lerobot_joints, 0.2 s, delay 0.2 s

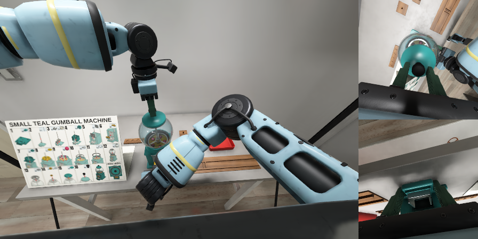R joints 100 -10 -126 104 -132 76 -49, 370 63 19, 57 0 -82, 1 100 0, 64. L joints 131 17 -109 87 120 -83 163, 463 62 316, 0 0 -100, -98 -18 0, 37. Torso joints 505. Base. Camera 113 -7 577, 74 -6 -67, -8 -100 0
{"right_j1.pos": 100.1, "right_j2.pos": -9.7, "right_j3.pos": -125.8, "right_j4.pos": 104.2, "right_j5.pos": -132.2, "right_j6.pos": 76.0, "right_j7.pos": -48.9, "right_grip.pos": 58, "left_j1.pos": 131.2, "left_j2.pos": 17.3, "left_j3.pos": -109.2, "left_j4.pos": 87.1, "left_j5.pos": 119.7, "left_j6.pos": -83.4, "left_j7.pos": 163.2, "left_grip.pos": 34, "t1.pos": 505.1, "forward.pos": 0.0, "left.pos": 0.0, "turn_left.pos": 0.0}

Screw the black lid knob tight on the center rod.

{"right_j1.pos": 100.1, "right_j2.pos": -9.7, "right_j3.pos": -125.8, "right_j4.pos": 104.2, "right_j5.pos": -132.2, "right_j6.pos": 76.0, "right_j7.pos": -48.9, "right_grip.pos": 47, "left_j1.pos": 131.2, "left_j2.pos": 17.5, "left_j3.pos": -109.1, "left_j4.pos": 87.4, "left_j5.pos": 119.6, "left_j6.pos": -83.5, "left_j7.pos": 163.2, "left_grip.pos": 13, "t1.pos": 505.0, "forward.pos": 0.2, "left.pos": -0.1, "turn_left.pos": 0.0}
